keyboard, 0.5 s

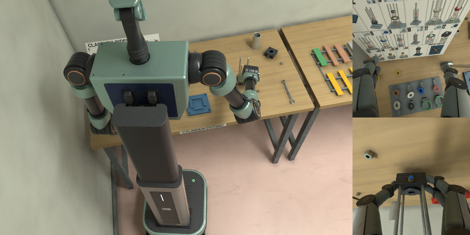R 261 1411 1146, 0 87 49, -100 2 -3, 53, tips 0 -35 145, 12 35 146, -12 35 146. L -399 1224 1129, 3 88 48, 100 0 -7, 126, tips 0 75 145, 12 -74 147, -12 -74 147. Base. Camera 2317, -7 84 54, 100 9 0

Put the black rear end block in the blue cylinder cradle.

R> a62 r3 s33 q2 x15
